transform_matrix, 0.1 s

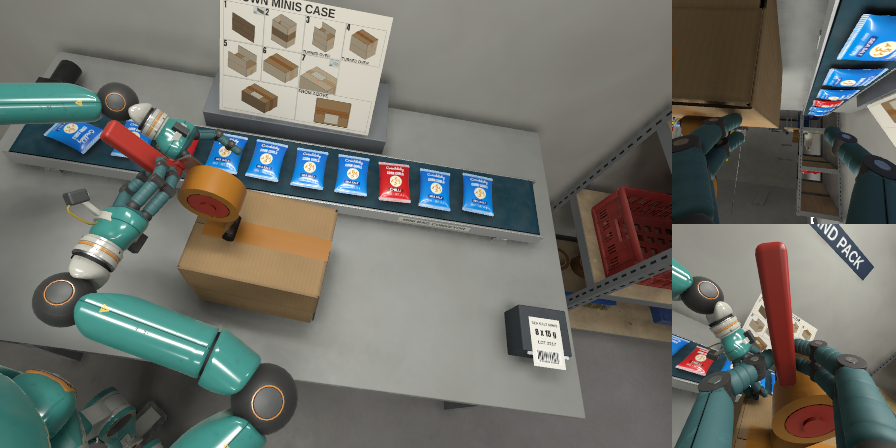R 508 127 1180, 90 44 -6, 38 -71 59, 16, tips 0 -16 144, 12 16 146, -12 17 146. L 651 162 1014, 40 -76 -51, 88 48 -3, 90, tips 0 54 146, 12 -53 146, -12 -53 147. Base. Camera 392 -297 1745, 40 24 -88, 68 -72 11
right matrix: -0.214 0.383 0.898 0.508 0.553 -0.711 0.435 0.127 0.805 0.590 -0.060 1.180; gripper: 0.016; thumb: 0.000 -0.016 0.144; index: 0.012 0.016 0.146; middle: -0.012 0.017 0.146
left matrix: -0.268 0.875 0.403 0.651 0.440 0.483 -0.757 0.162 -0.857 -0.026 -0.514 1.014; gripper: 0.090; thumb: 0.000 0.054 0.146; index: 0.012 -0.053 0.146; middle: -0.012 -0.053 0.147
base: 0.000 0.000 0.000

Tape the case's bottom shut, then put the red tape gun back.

right matrix: -0.211 0.386 0.898 0.506 0.551 -0.712 0.435 0.132 0.808 0.586 -0.063 1.179; gripper: 0.001; thumb: 0.000 0.013 0.129; index: 0.012 -0.009 0.134; middle: -0.012 -0.005 0.137
left matrix: -0.259 0.877 0.404 0.651 0.457 0.480 -0.749 0.163 -0.851 -0.010 -0.525 1.007; thumb: 0.000 0.055 0.146; middle: -0.012 -0.053 0.146
